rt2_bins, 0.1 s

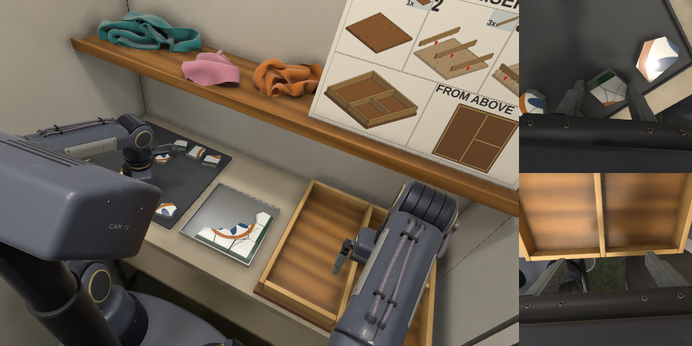R 278 -362 173, 0 0 -100, 0 -100 0, 110. L 341 230 26, 0 0 -100, -73 -68 0, 58. Base. Camera -87 -225 717, 68 21 -70, 41 -91 12

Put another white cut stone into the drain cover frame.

0 128 128 128 128 128 128 0 128 128 131 128 128 128 131 128 128 128
